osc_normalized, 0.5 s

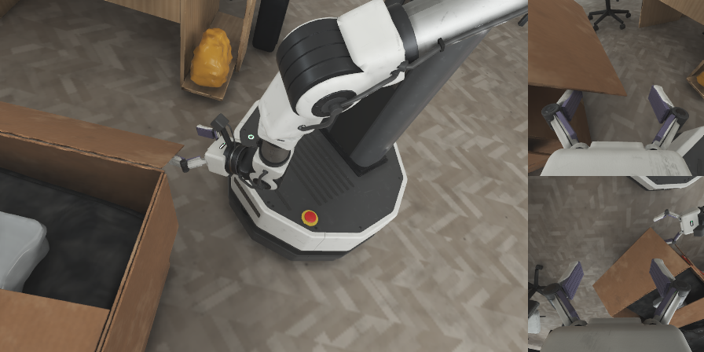R 382 -270 734, 0 0 -100, 0 100 0, 96. L 428 -97 441, 44 -82 -37, -89 -44 -7, 96. Camera 659 332 1111, -43 -34 -83, -82 54 20

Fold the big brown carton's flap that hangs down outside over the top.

[0.000, 0.000, 0.000, 0.000, 0.000, 0.000, -1.00, 0.028, 0.084, 0.563, -0.038, -0.266, -0.249, -1.00]
